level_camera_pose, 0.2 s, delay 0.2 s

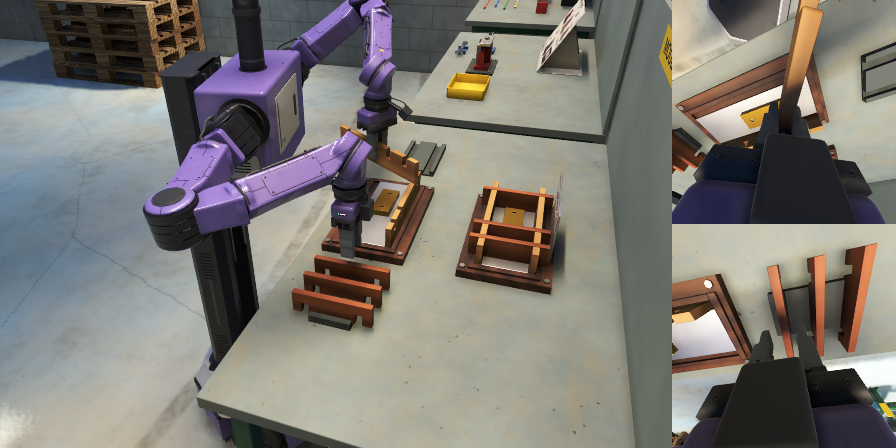R 12 663 933, 1 100 0, -34 0 -94, 36. L 88 622 1298, 0 100 1, 80 -1 60, 18. Base. Camera 765, -2 55 84, 100 3 0
R503666483501600500466500406036 L522656575500600501580499560018 B500500500

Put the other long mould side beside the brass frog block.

R503666483501600500465500406036 L513659557500600501600500504000
